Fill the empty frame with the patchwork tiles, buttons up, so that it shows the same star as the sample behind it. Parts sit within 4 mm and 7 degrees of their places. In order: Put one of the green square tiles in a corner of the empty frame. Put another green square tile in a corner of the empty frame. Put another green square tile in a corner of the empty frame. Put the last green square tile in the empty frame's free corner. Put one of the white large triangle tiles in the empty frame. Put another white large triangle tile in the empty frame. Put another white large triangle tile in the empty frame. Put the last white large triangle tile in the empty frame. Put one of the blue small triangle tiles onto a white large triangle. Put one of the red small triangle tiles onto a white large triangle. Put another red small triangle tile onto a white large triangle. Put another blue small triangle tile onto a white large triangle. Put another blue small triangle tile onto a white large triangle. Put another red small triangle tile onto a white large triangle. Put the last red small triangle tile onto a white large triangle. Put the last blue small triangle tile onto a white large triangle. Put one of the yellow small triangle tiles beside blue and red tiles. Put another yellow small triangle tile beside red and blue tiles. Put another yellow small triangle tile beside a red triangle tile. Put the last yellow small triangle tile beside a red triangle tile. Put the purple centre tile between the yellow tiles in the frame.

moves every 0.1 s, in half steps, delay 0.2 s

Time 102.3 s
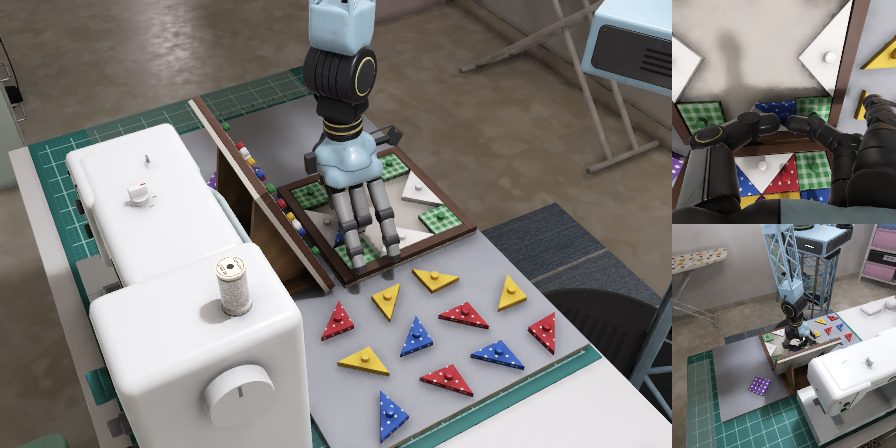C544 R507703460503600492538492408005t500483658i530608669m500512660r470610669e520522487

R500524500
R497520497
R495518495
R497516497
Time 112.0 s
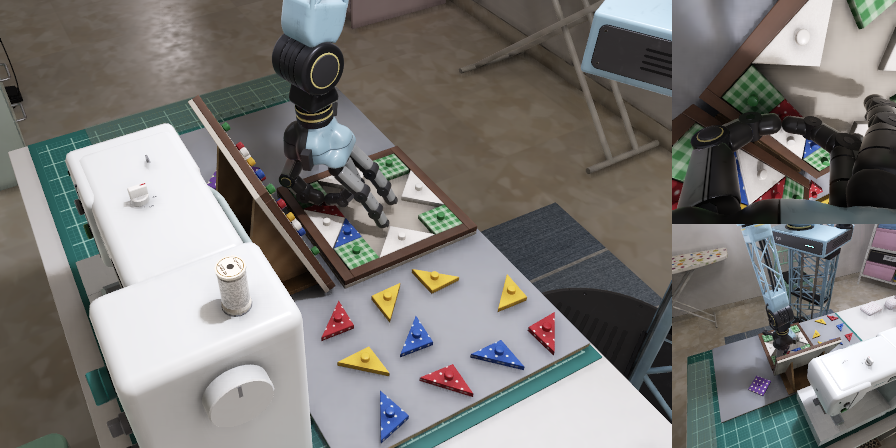C544 R498706477508600497596492472000t500485658i530608669m500507658r470608669e521529501

R498512502
hold
R500514500t500502499
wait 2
R500512500
R500510500t500499500i500504498m500503501r500504498
R500508500t500495500i500511493m500510502r500510494
R500506500t500492500i500515489m500514502r500513491
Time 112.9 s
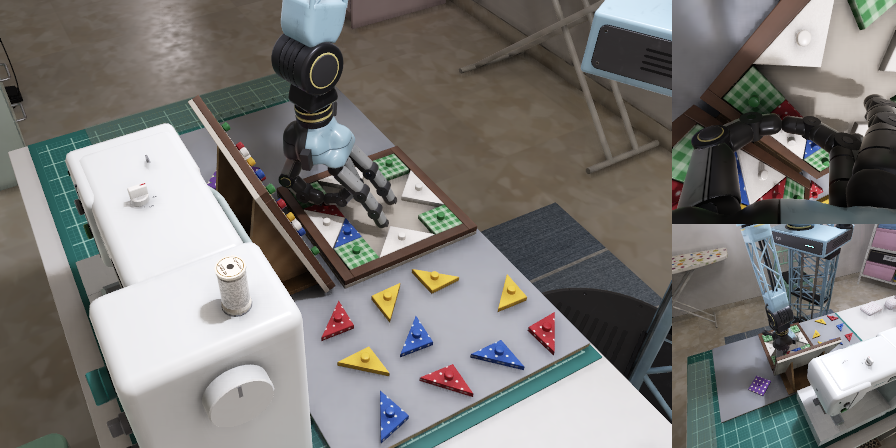C544 R497706477508600497596492472000t500486657i530609668m500507658r470609668e521529502

R500498500t500492500m500514502r500512490
R502490498502502500500i500506494m500508501
R512486489500504500500
R530490477500508500500i500503497
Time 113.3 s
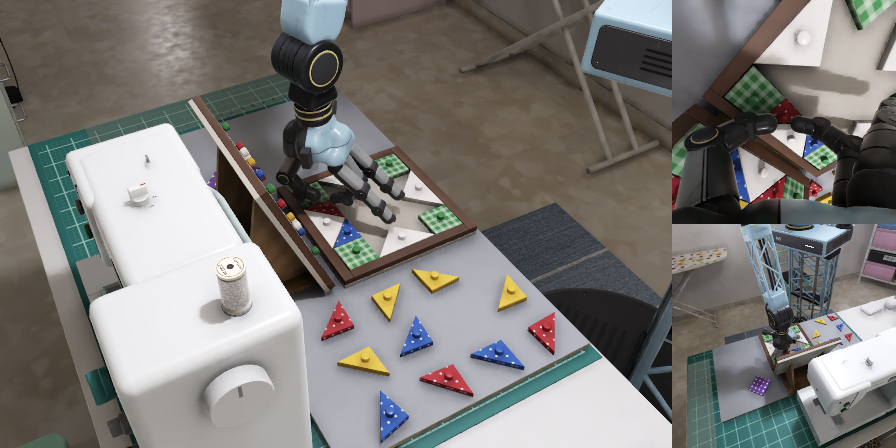C544 R497704477508600498595492471019t500478657i530623659m500521660r470623658e522527502

R553492460500512500500i500503497
R570494444500518500500t500500501i500503497
R582500433500520500500i500503497
R584506435500520500500i500503497
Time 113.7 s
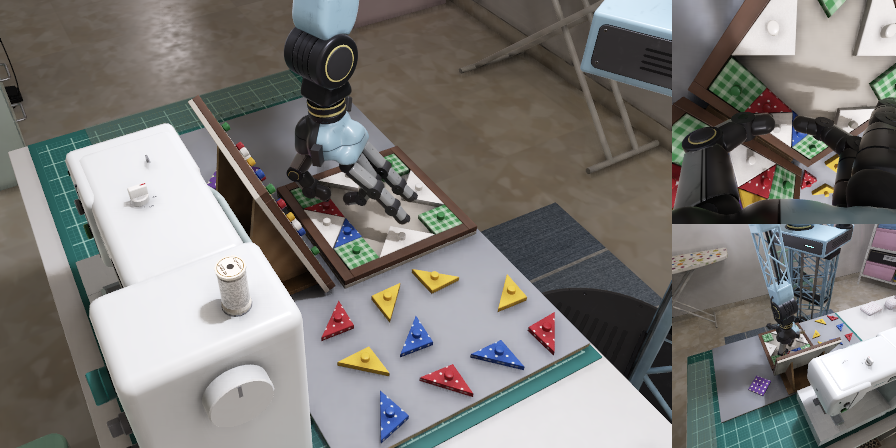C544 R506700469507600497593492464022t500477657i530620661m500521660r470625657e522520491

R584512437500520500500i500503497
R585514439500520498500
R586514434502520498500i500503497
R591510429502522498500i500507494e517502369
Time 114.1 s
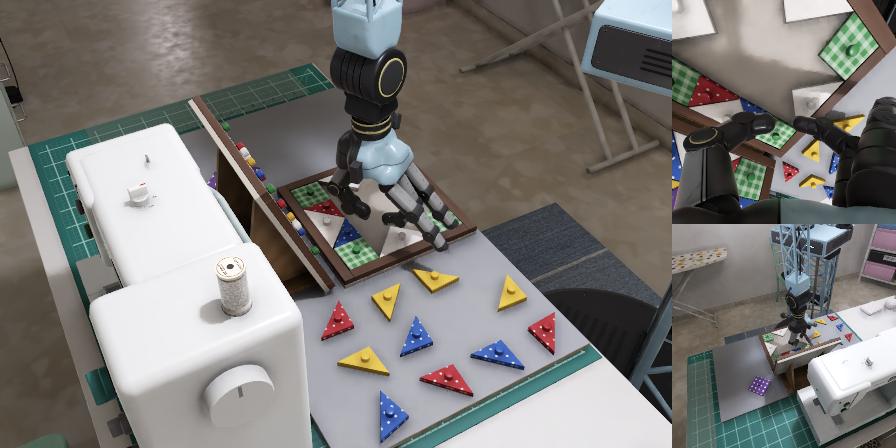C544 R523700456506600496587492451021t500477658i530618663m500522660r470625657e522517465

R593508420500524500500e523502372
R591506421500524500500e528502383
R590506423500522500500e531504389
R594508422500522500500m500499500
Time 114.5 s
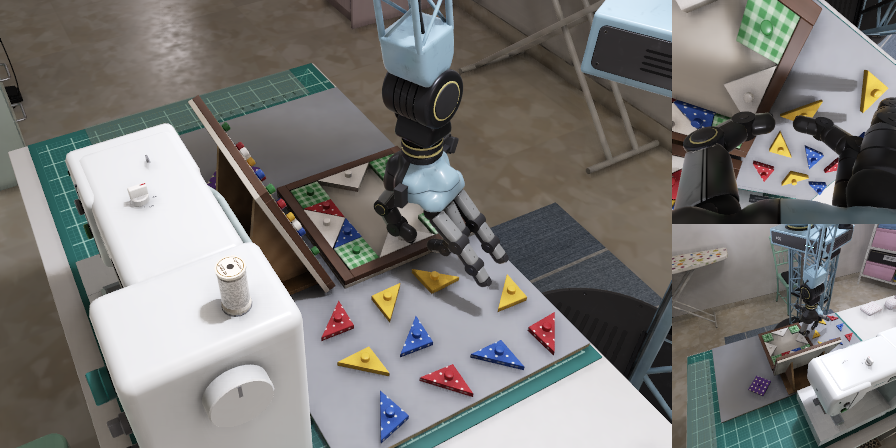C544 R541700441506600495577492437021t500477658i530624658m500522660r470625657e526517439

R598510423500522500500
R598510425500524498500
R595508428500522498500
R589508431500522500500
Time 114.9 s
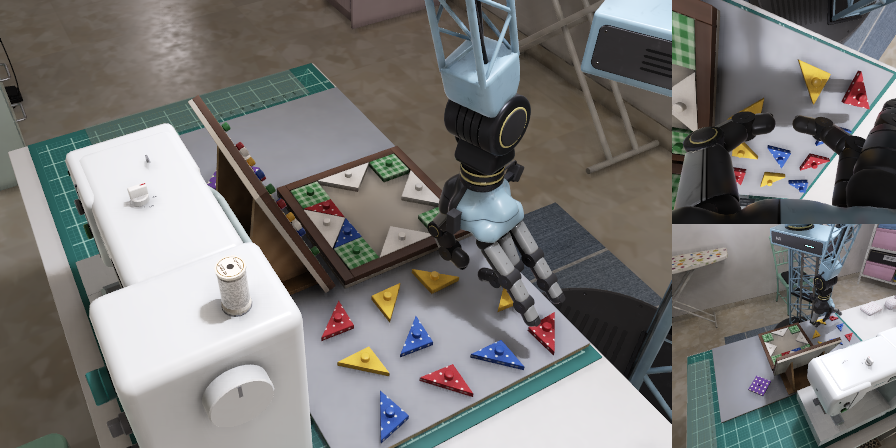C544 R560700426505600494566493425021t500477658i530625657m500521660r470625656e534519417

R582510437500518500500
R569516448500516500500
R552524464498512498500
R533532474498508498500
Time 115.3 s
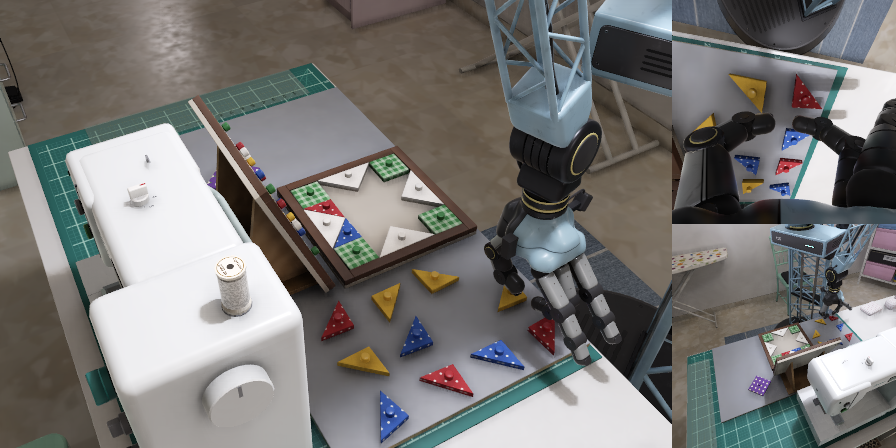C544 R577700412504600494554493416020t500477658i530625657m500521660r470625656e543522399

R521534483
R512530489500502500500
R507522496
R504516499
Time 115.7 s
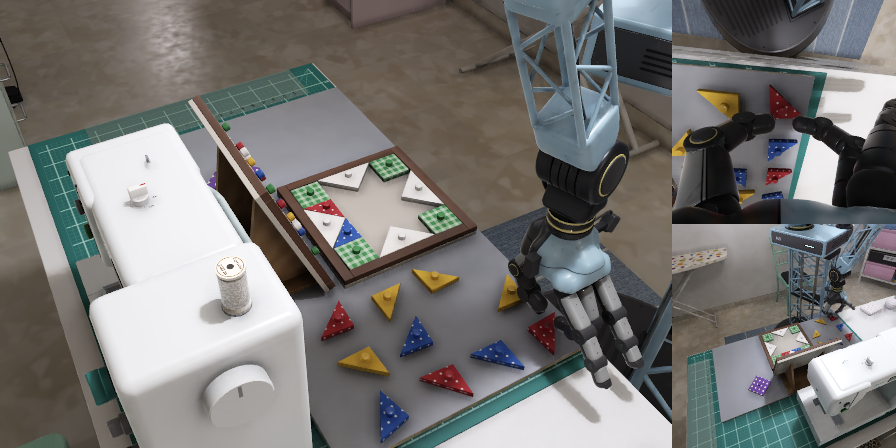C544 R581704409504600494551492415020t500477658i530625657m500521660r470625656e545527394

R500512500
hold
hold
R499520504t500501500m500499500
R499530506t500505500m500495500
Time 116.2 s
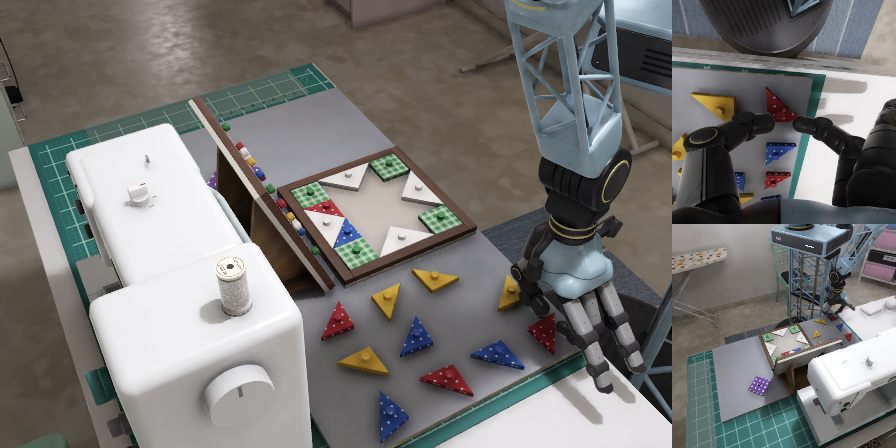C544 R581705409504600493551492414020t500477658i530625657m500521660r470625656e545529393

R499530506
R500520502m500495500
R500512500t500504500m500495500
Rm500495500
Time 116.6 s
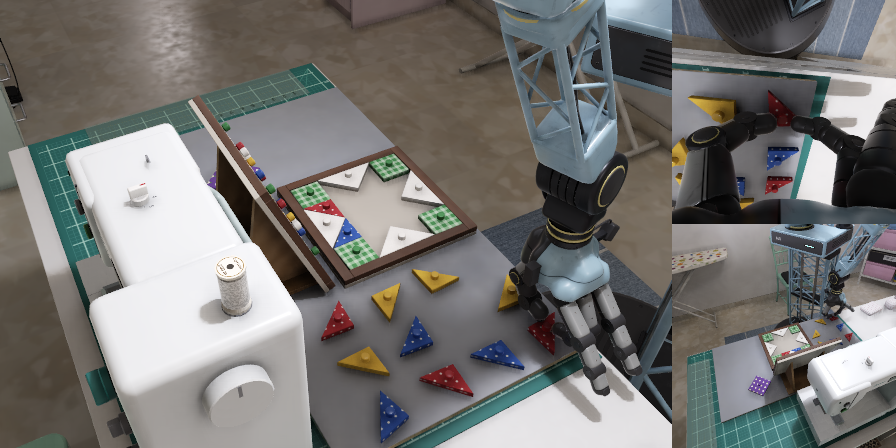C544 R581708410504600494551492414013t500481658i530625657m500517660r470625656e543532393

Rt500504500m500495500
Rt500504500m500495500
Rt500500499m500499499r500500501
Rt500501498i500497502m500496497r500497503
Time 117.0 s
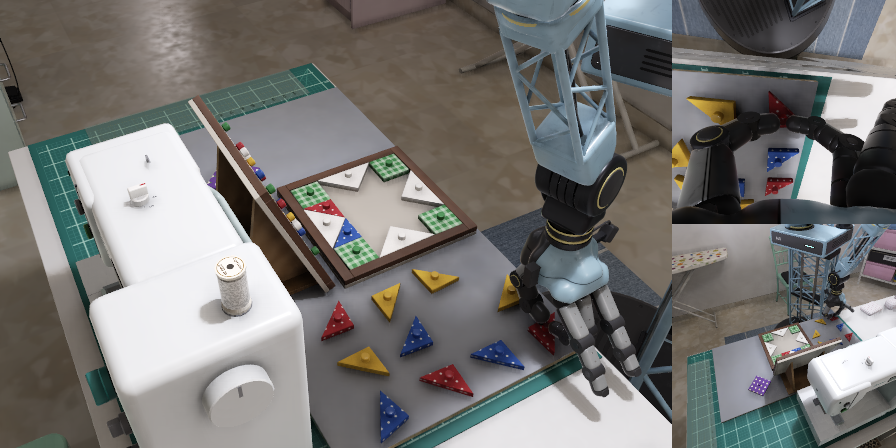C544 R581708410504600493551492414006t500483659i530625657m500512661r470625656e543532393

Ri500494505r500494505
Rt500503498i500494505m500495498r500493506
R500506502i500492506r500492506
R500500502t500503499i500492506r500492506
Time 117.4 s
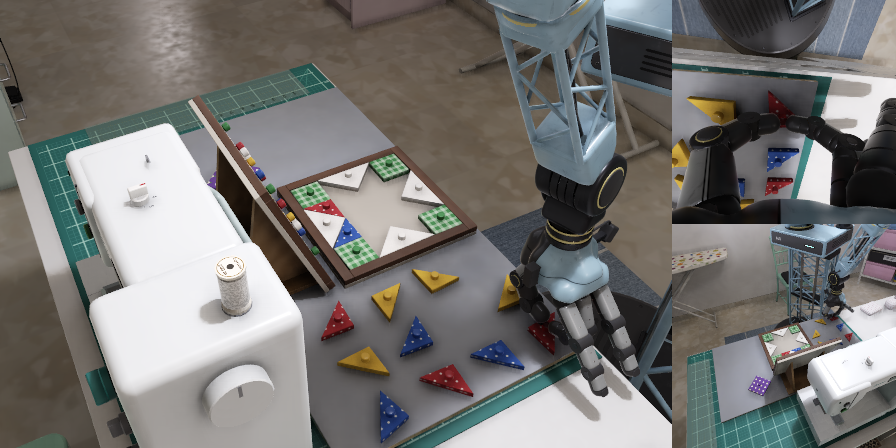C544 R581709410504600493551492414006t500483658i530621660m500512660r470621660e543532393

R500492502i500493505r500492506
R493484506i500493504r500493505
R479474517
R457470536500502500500e474450567
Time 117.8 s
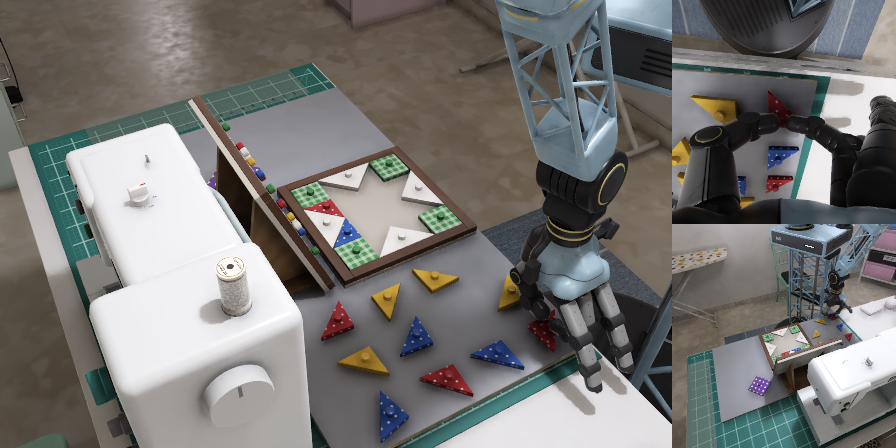C544 R581706410504600493551492414006t500483658i530612667m500512660r470612667e544529394

R434474555
R414484568500504500500
R402492575500504500500
R396500578500504500500
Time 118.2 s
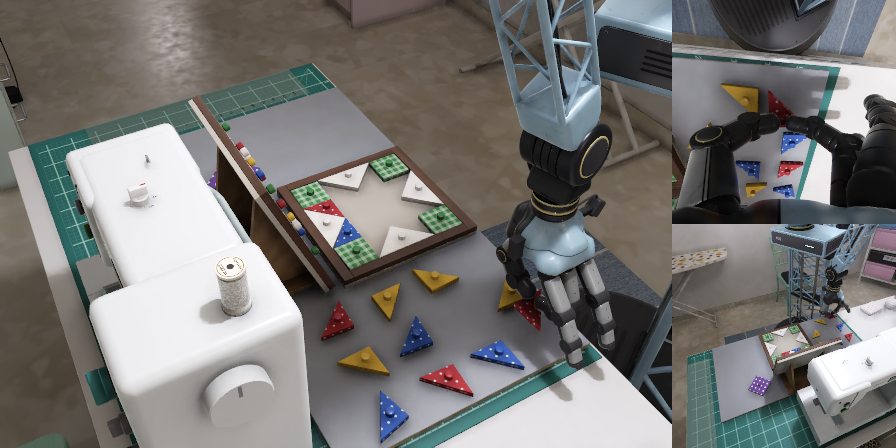C544 R571699418504600493551492414005t500483658i530608669m500512660r470609669e537520410

R393506581500504500500
R390510579500504500500
R390514577500504500500
R393514574500504500500
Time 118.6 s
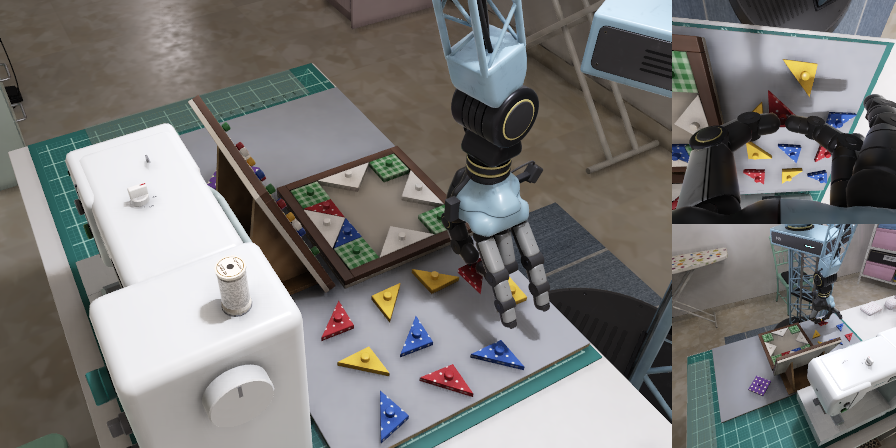C544 R551697433504600493548492413005t500483658i530608669m500512660r470609669e528515435

R401512573500504500500
R414510566500504502500
R430512556500504502500
R449518540
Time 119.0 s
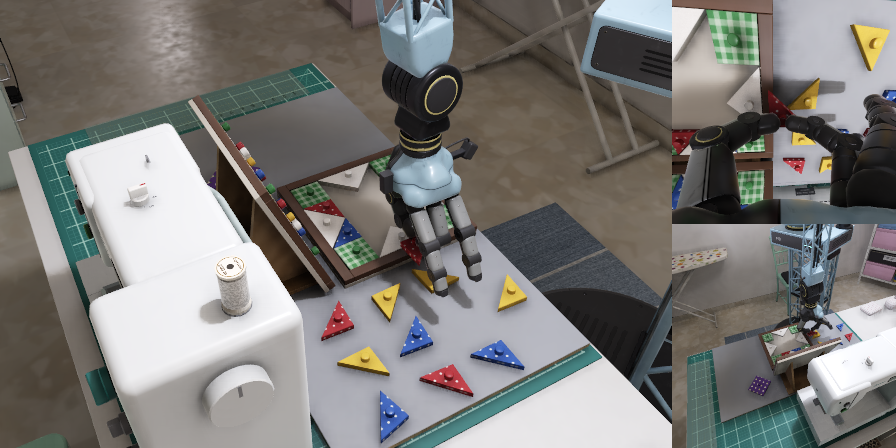C544 R530698448504600493546492412005t500483658i530608669m500512660r470609669e523514459

R465526528
R479528517
R490524508
R495518503
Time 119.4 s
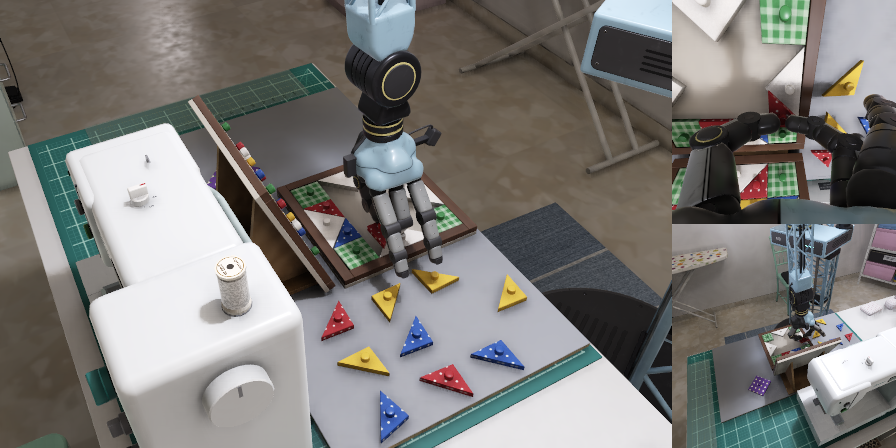C544 R520700456503600493545492411005t500483658i530608669m500512660r470609669e521517468

R498514500
hold
hold
hold
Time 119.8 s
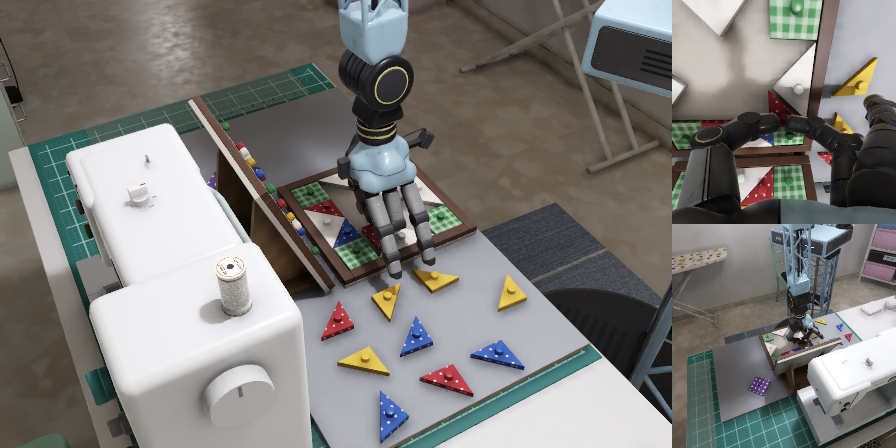C544 R519702457503600493545492411005t500483658i530608669m500512660r470609669e521518468

R502516500
R502522500
R502526500
R498526500
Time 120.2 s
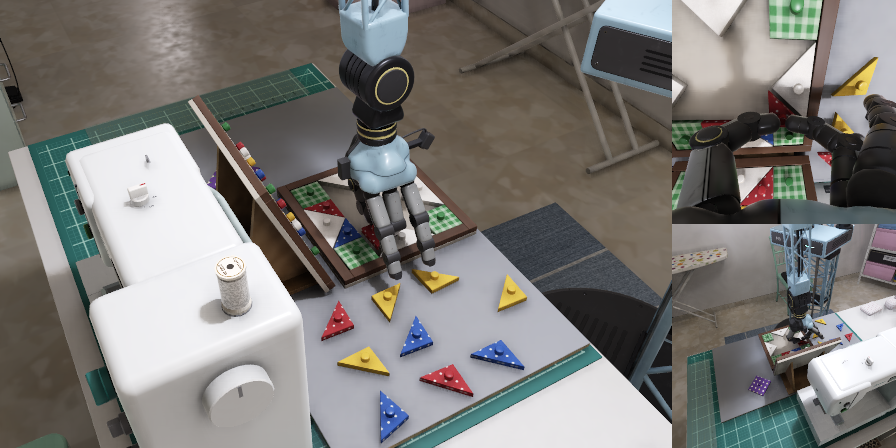C544 R520702457503600493545492411005t500483658i530608669m500512660r470609669e520519468

R499524496
R498522492
R500520492
R502518498
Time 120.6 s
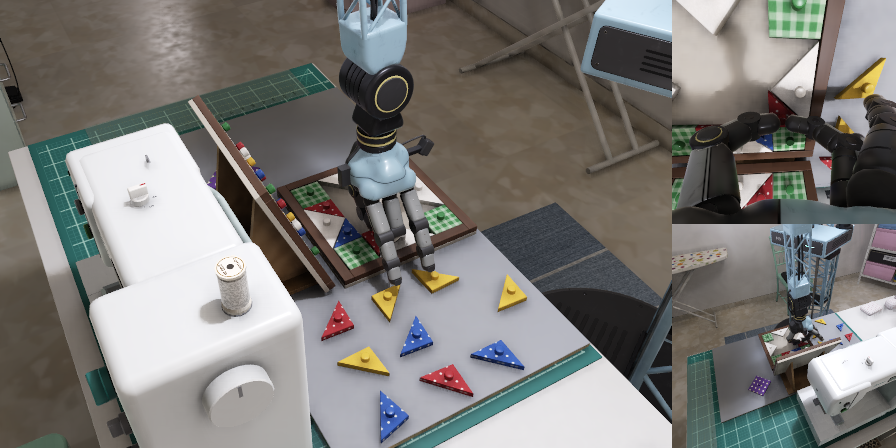C544 R519705456503600493545492411005t500483658i530608669m500512660r470609669e519522467

R500516500
hold
hold
R500512500t500502499i500500501m500496498
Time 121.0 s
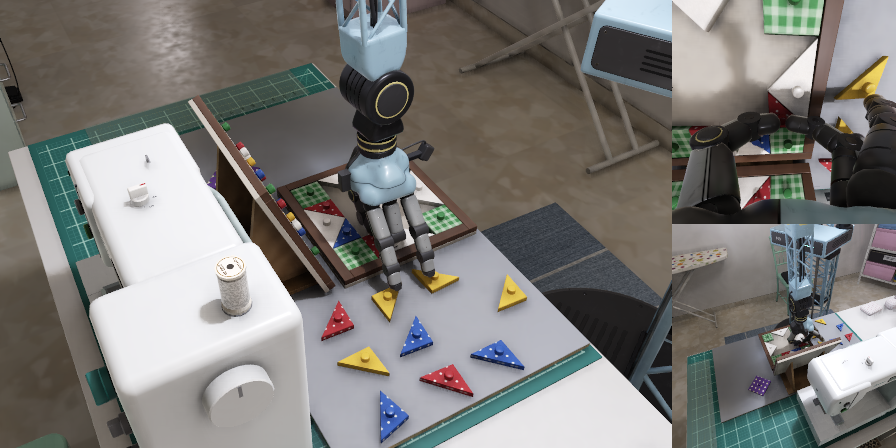C544 R519707455503600493545492411006t500483658i530608669m500512660r470609669e519523466

R500510500t500501500i500500501m500499500
R500508500t500499500i500499500m500501500
R500504502i500499500
R500496502t500498500
R502490500500502498500t500496500i500508495m500505500r500506496
R503488487500510498500t500494500i500511493m500508500r500511492
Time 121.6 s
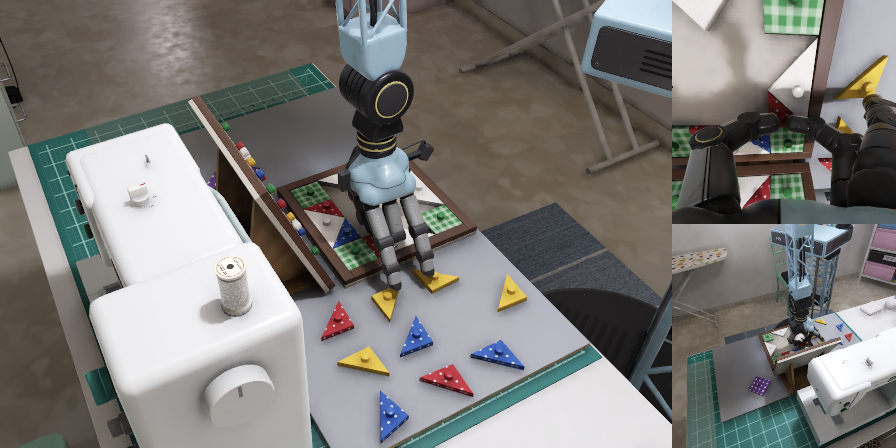C544 R519706456503600493545492411007t500482658i530607669m500513660r470609669e519522466

R508490470500522500500i500511492m500508500r500512491
R514494444500536500500i500510493r500510492
R521496426500548500500i500507494
R524500413500556500500i500505496r500504497
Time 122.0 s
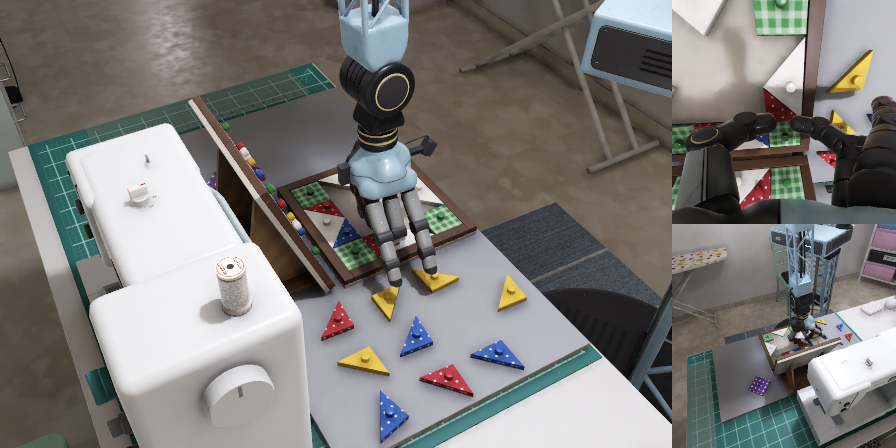C544 R520702452503600493536492407019t500477658i530618662m500520660r470619662e521518462

R527504408500562500500
R528508402500564500500r500501499
R532508401500564500500e521500409
R528508402500562500500t500501500e524500413
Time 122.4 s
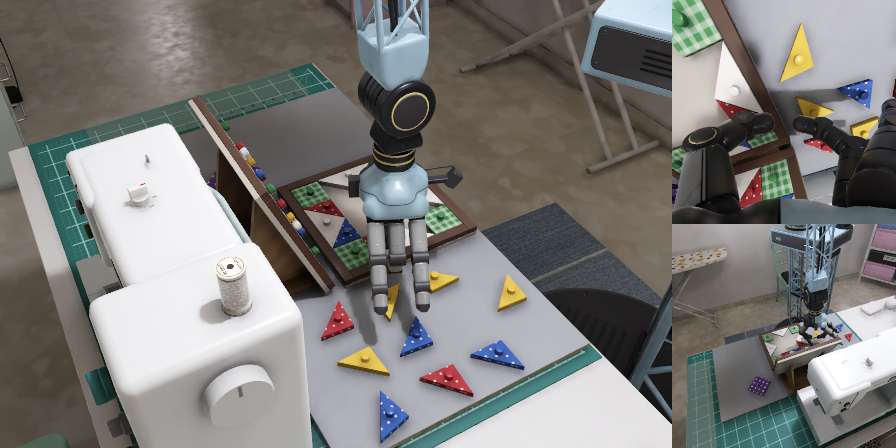C544 R525700434500600492496492400022t500476658i530624657m500521660r470625657e525517445

R525510407500558500500r500503497
R516516423500548500500
R511520438500538500500
R508526459500526500500
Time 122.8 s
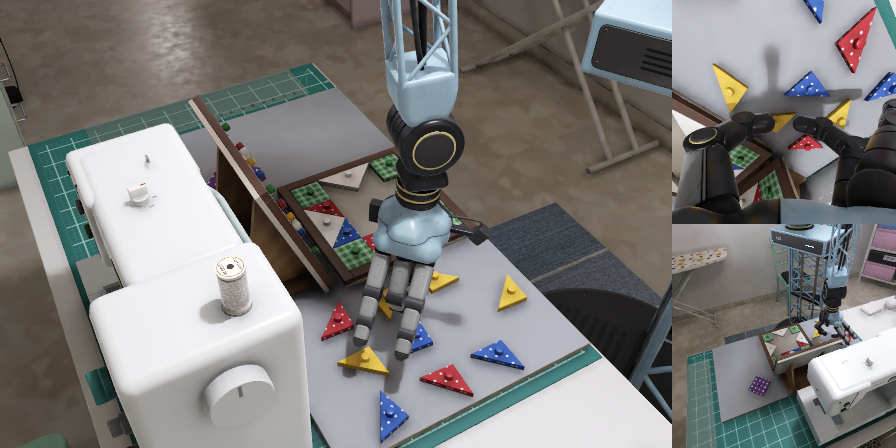C544 R530700415497600493455492411021t500477658i530624657m500521660r470621660e530517428

R507534474498516500500
R506536489498508500500r500504496
R503532495498504500500
hold
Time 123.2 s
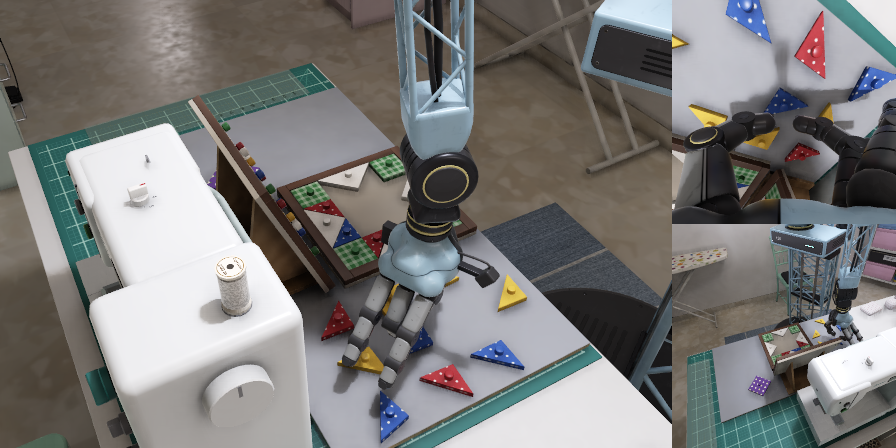C544 R531704408496600494440492420021t500477658i530624657m500521660r470622660e530522422

Rr500503497
R500510500500500500500
Rr500503497
hold
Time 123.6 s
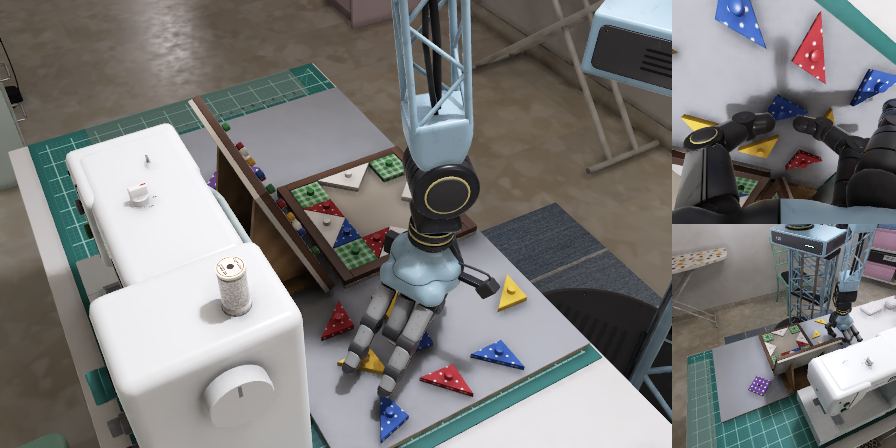C544 R531706407495600493439492421021t500477658i530624657m500521660r470622660e529523422

R500514500t500503500m500496500
R500524500t500505500m500495500
R502528498m500495500
R502524500t500504500m500494500
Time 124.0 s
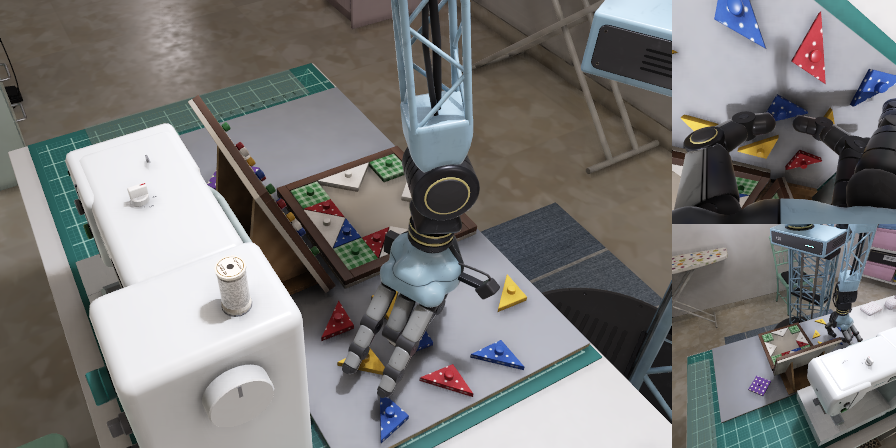C544 R531707407495600494439492421018t500478658i530624657m500520660r470621660e529524422

Rt500503500m500494500
Rt500503500m500494500
Rt500501499m500498499
Ri500498501m500497498r500503498
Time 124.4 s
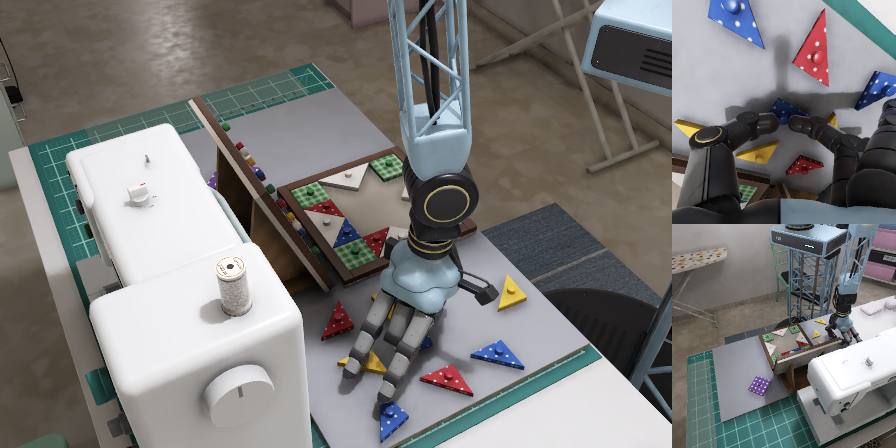C544 R531709407495600494439492421008t500482659i530624657m500514661r470621660e528526421

Rt500501498i500493506m500497497r500499500
Rt500502499i500493506m500496498r500497502
Ri500493505r500493505
Ri500492506r500492506
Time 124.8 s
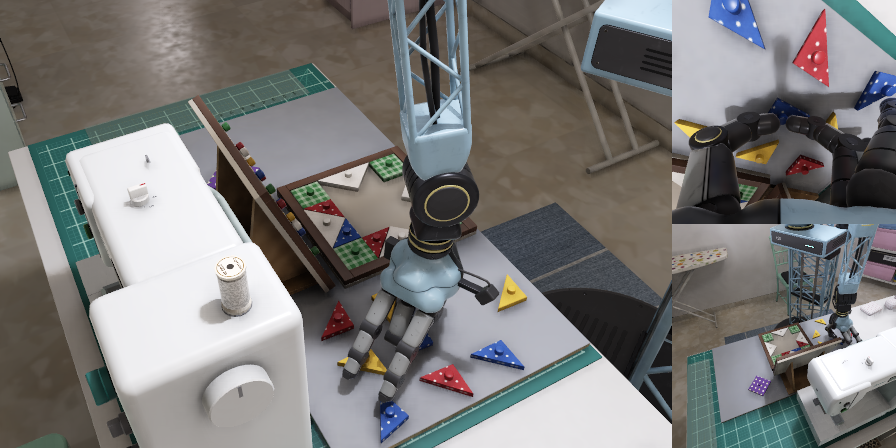C544 R532709407495600494439492421006t500483658i530619661m500512659r470620661e528526421

Ri500492505r500492505
R502508500i500494504r500493505
R502506500t500502499i500496503
R502506500
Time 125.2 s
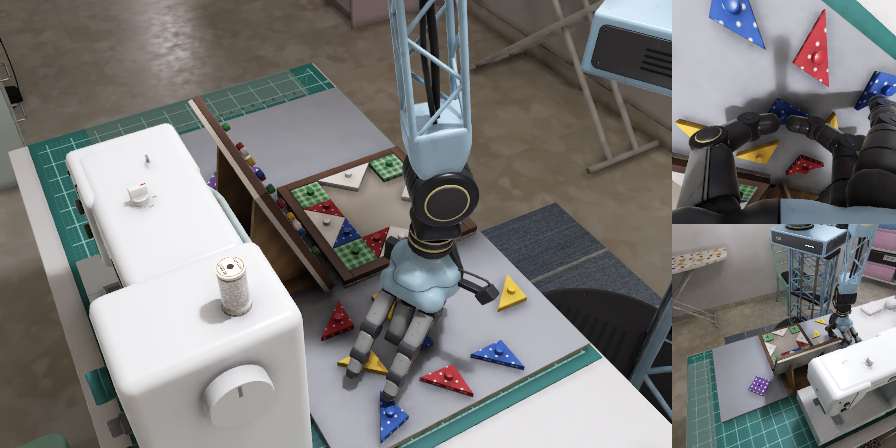C544 R532709407495600494439492421006t500483658i530610667m500512660r470611667e528526421

R500504500
R500502500
R500498500
R503492503500502500500
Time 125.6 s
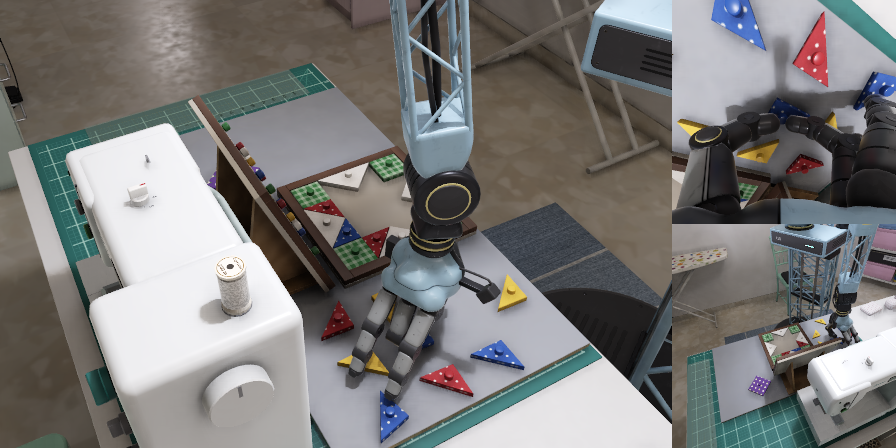C544 R532708407495600494439492421006t500483658i530609669m500512660r470609669e529525421

R512480516500508500500
R522472534500516500500
R532472561500530500500
R534480583500540500500
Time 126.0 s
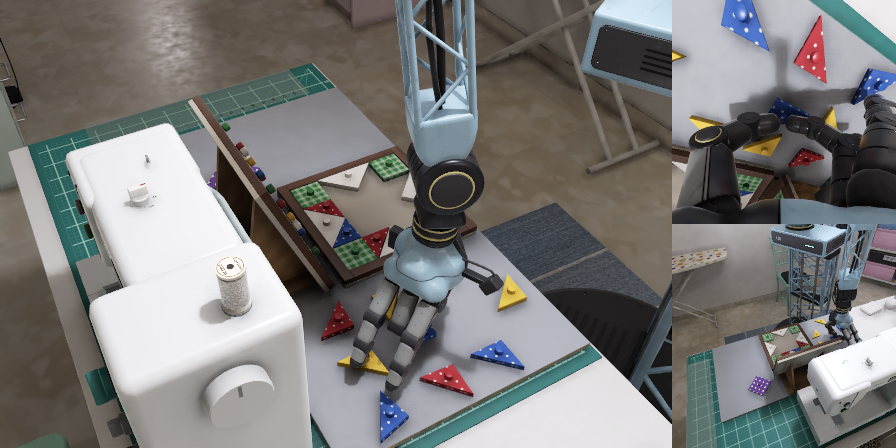C544 R534702410495600494435492424006t500483658i530609669m500512660r470609669e530520424

R528492602500548500500
R513502614500552500500e463504629
R493512620500554500500e463510641
R475516622500554498500e473510639
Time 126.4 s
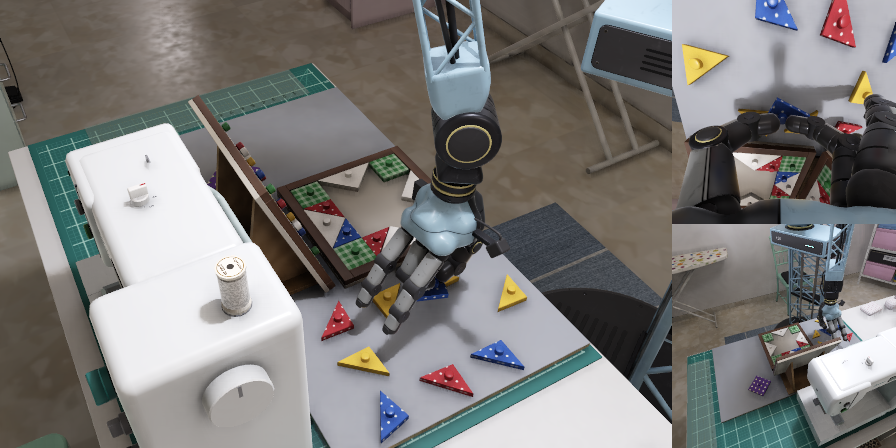C544 R539698428493600496415492448006t500483658i530609669m500512660r470609669e524517444

R462514619500554498500e485504630
R453510615500554500500e495496620
R444506610502554500500e506490605
R436504608502554500500e512484585
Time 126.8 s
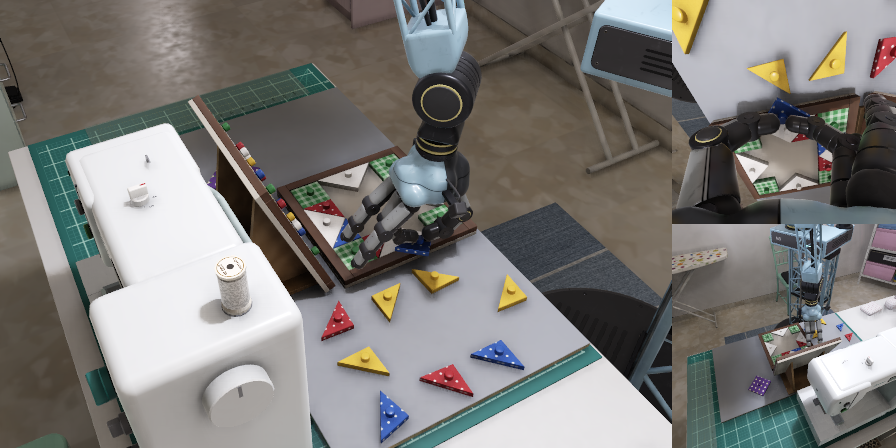C544 R531699455492600499401492488006t500483658i530609669m500512660r470609669e521518471

R426506600500554500500e512486565
R422508593500554502500
R422508583500552500500
R424506572500548500500
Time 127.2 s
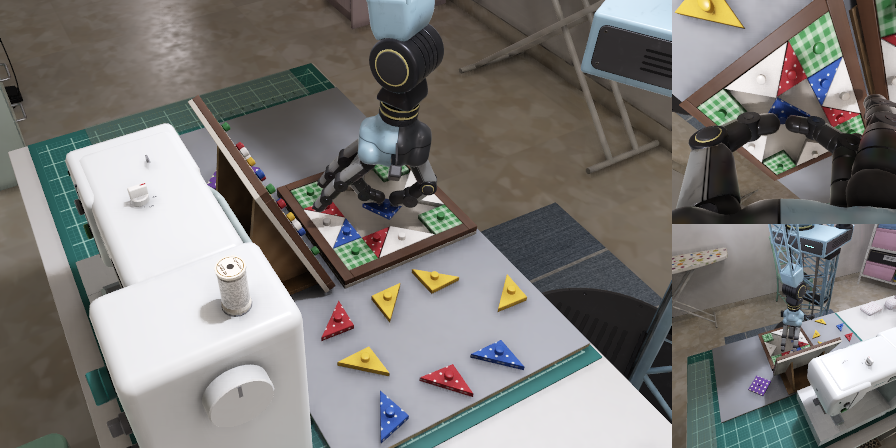C544 R519698473492600502402492521006t500483658i530609669m500512660r470609669e523515485

R431508560500540502500
R445514547502530502500
R462522533502520500500
R476526520502514500500
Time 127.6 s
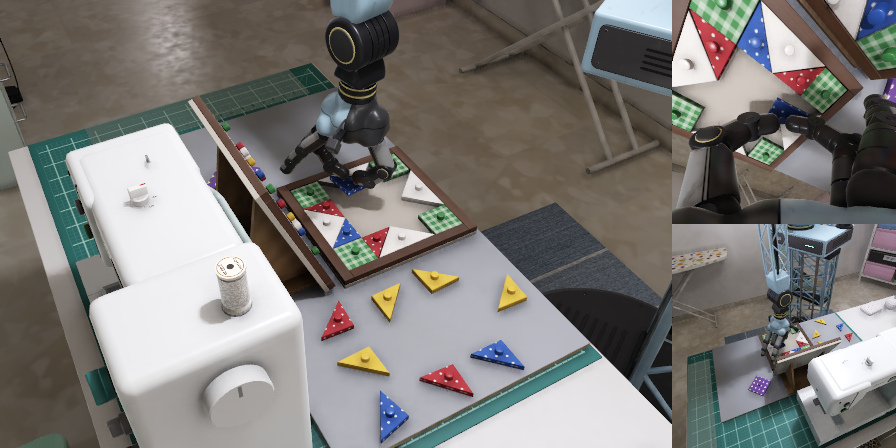C544 R505698486493600503412492548006t500483658i530609669m500512660r470609669e523515484

R488526511500508502500
R495522507500504502500
R497516505
hold
